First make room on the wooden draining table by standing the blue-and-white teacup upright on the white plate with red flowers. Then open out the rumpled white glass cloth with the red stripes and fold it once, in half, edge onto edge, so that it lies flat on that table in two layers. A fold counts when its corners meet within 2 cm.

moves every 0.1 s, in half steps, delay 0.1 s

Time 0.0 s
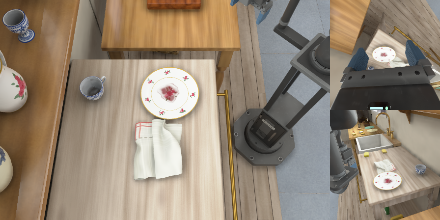C566 R561692419500600500570500428094

hold
R490502500500496502500
R472504503503490505500
R460508504504486509500
R453508503505482511500
R451510503505482511500
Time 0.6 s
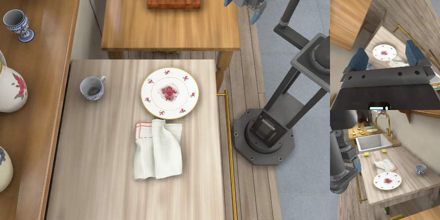C566 R555693420495600502575505434094

R450510504507480511500
R447510502507480513500
R445510501507478513500
R443512501507478513500
R439514502507478513500
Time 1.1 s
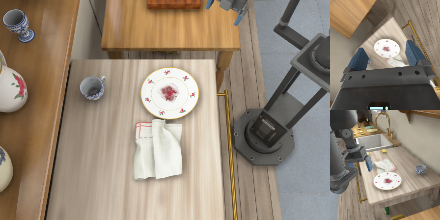C566 R541696420484599506585517450094

R439514502510476514500
R438516500510474514500
R436516499512474514500
R434516499512474514500
R434516497512472516500
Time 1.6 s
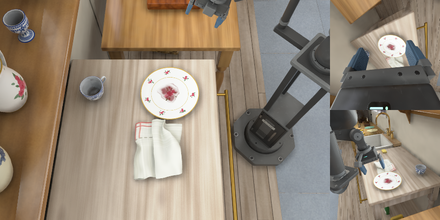C566 R524700421471595510591531472094

R433518496514470515500
R433518494514470515500
R431520494514470515500
R433522494516470515500
R434522491516470515500
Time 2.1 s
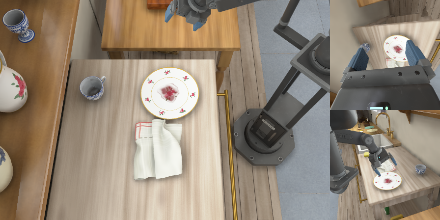C566 R504706419455588511589545505094

R436520489516470517500
R436520489518470516500
R435522487518468516500
R437524484518468514500
R439526484520470516500
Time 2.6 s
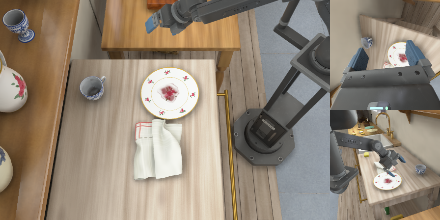C566 R489711416441580510578553534094

R440526483520470516500
R444526481520470516500
R445526478520470516500
R447528478520470516500
R449528477520470516500
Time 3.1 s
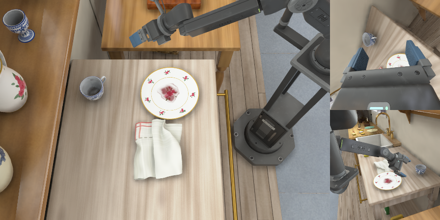C566 R473718411429570506557552563094

R455530476520470516500
R459530475520472516500
R461530474520472516500
R463528474521474518500
R467528475521474518500
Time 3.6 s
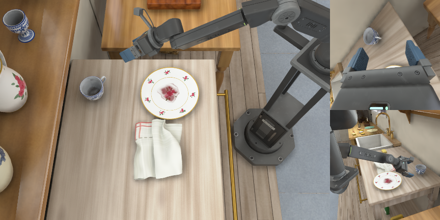C566 R462726405419559498530544584094

R471530474518474516500
R471528474518476516500
R474528476518478516500
R477528475518478516500
R481528474518478514500
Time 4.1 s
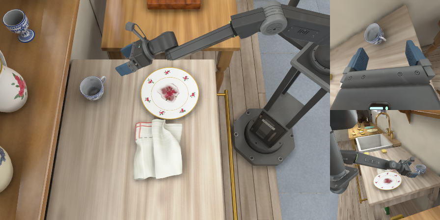C566 R454734398413547489504531595094

R483526473518480514500
R486526475516482515500
R488526476516482515500
R492526475513482513500
R492524475513484513500
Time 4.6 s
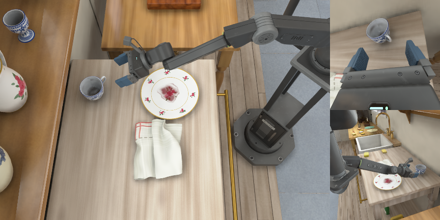C566 R450741391410538479484515598094

R494522477513484513500
R495520479513484513500
R498520482511486512500
R499514486508492508500
R501508494503496503500
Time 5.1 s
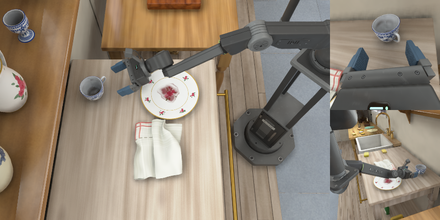C566 R449746386409531471470501595094

hold
hold
hold
R493502498
R486504495500498500500
R484506494
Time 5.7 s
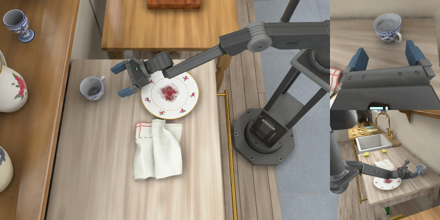C566 R449747385409530470469500595094

R485506496498498500500
R485506496498496499500
R485508497
R487508497
R487510497
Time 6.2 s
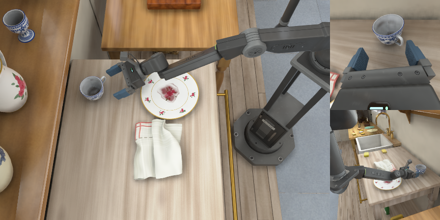C566 R444749384411531468467502594094

R489510498
R492512502500502502500
R494508501
R497508503502502500500
R499506502502502500500
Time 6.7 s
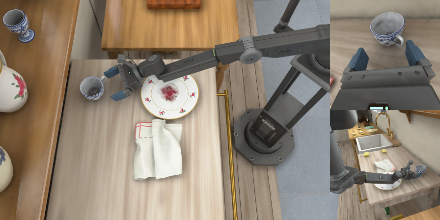C566 R442751383410530468467501594094

R499506502500502502500
R498504500
hold
hold
hold
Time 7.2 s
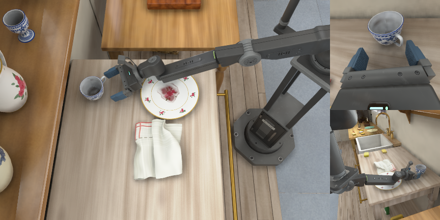C566 R442752384409530470469500595094

hold
hold
R501500496
R501500494
R500500492
R501500494
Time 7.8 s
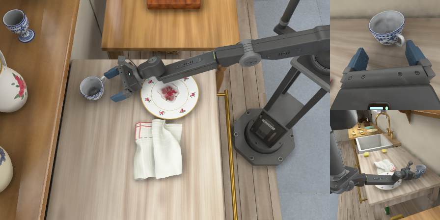C566 R442752383409530470468500595094

R501502494
R501500494500498500500
R501500494
R501500494
R501500494
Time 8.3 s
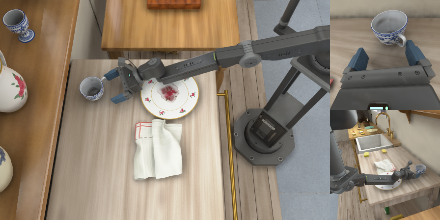C566 R442752381410530469468500595094

R501500494
R501500494500498500500
R502500491
hold
hold
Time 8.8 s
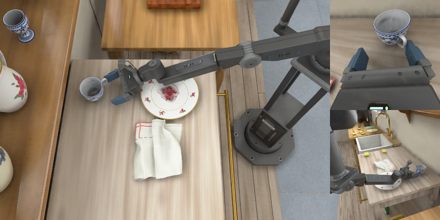C566 R442752380410530468467500594094

hold
R499500502500502500492
R499500502500502500484
R499500502501502498500
R499498502501504498483
R499498502
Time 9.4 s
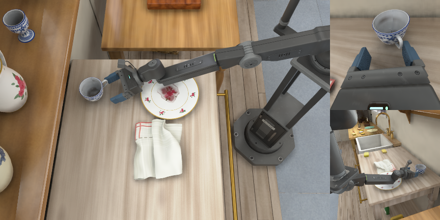C566 R442752380410531470468500595075

R498500500500502500492
R499500502500504500500
R499500502500504500492
R499498502
R499498502500502500492
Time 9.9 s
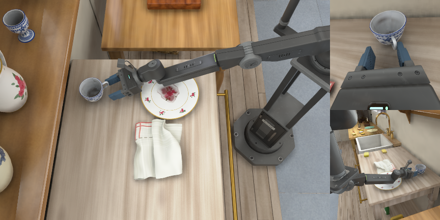C566 R442752381409531473471500596055

R499498502500504500500
R499498502500504498492
R499500502
R499498504500502500492
R499500504500504500500
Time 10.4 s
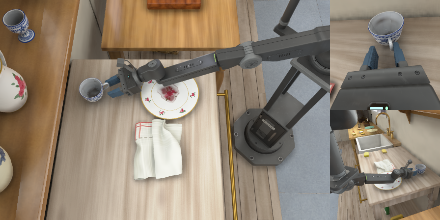C566 R441752381409532475474500596035

R499500502500504500492
R498498500
R499498502502502500500
hold
R500500500500502500500
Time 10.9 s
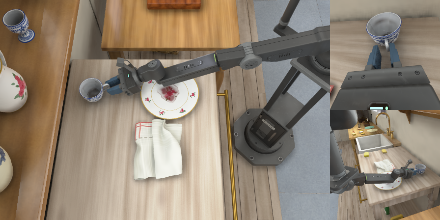C566 R441751382408532478476500597024

R500500500
R500500500500500500492
hold
hold
hold
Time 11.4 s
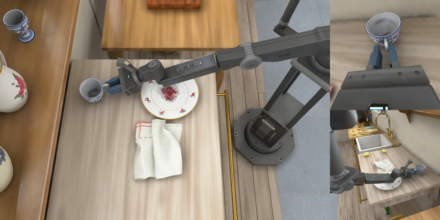C566 R441751382408532478477500597016

R500500500500500500493
hold
hold
hold
R500500500500500500492
hold
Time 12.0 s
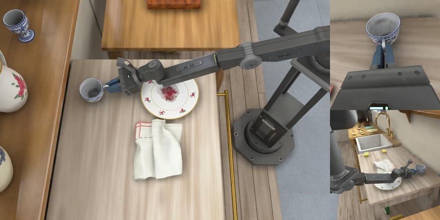C566 R441751382408532478477500597006

hold
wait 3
R500498500
R500496500
R500494500
R502492500
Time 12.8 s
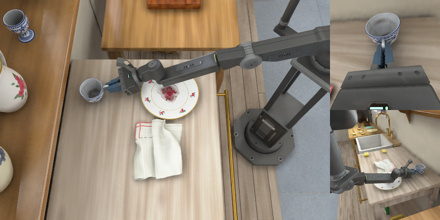C566 R441751382408532478477500597006

R504492501
R506494501
R506492501
R506492501
R504492501
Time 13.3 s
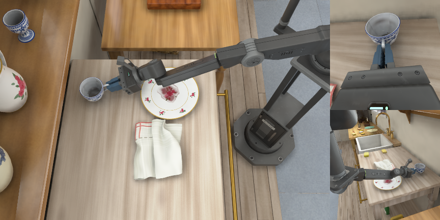C566 R442749382408532478477500597006

R502492501
hold
R500494500
hold
hold
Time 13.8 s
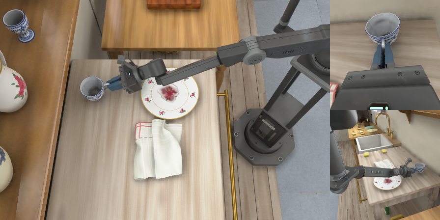C566 R442748382408532478477500597006

hold
R500494502498498500500
R505488503498496500500
R507484504500494500500
R509486504500494500500
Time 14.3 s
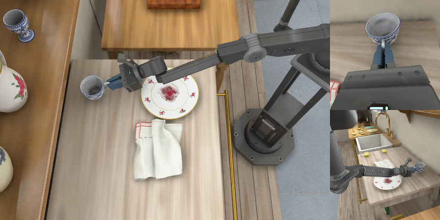C566 R443746383408532476475500597006

R514486505500492500500
R521486503500492500500
R528488506500490500500
R534490506500488502500
R539492507500488502500
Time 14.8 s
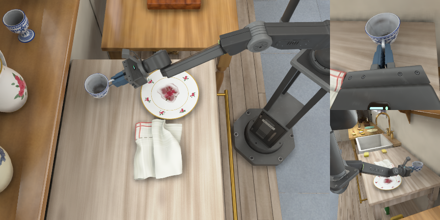C566 R448743384411532469467500595006

R541494507500488500500
R543496506500488500500
R545498506500488500500
R545500506500488500500
R543500506500488500500
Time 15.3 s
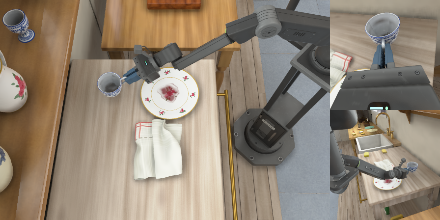C566 R460742386414532460457500590006

R545500506500488500500
R548500505500490500500
R551500506498490500500
R551500506498490500500
R553500506500490500500
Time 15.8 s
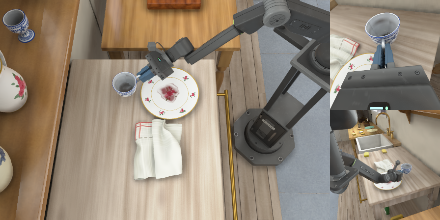C566 R473742387419532451449500586006

R552500504500490500500
R553500506500490500500
R551500506500490500500
R548500505500492500500
R546500503500492500500
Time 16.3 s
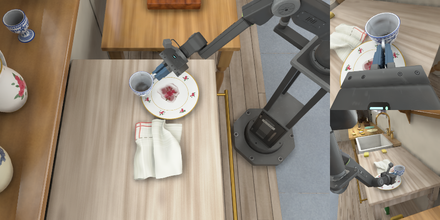C566 R487742389423532444441500581006

R544500504500494500500
R542502502500494500500
R542504502498494500500
R542508502500494500500
R542510502500494500500
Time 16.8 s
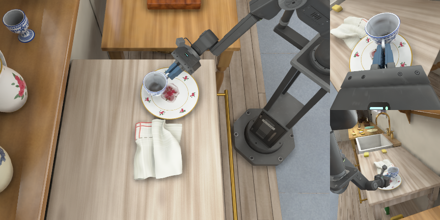C566 R498743389427532440437500578006

R539512501
R533512502500496500500
R527510502
R519510502
R515508501498498500500
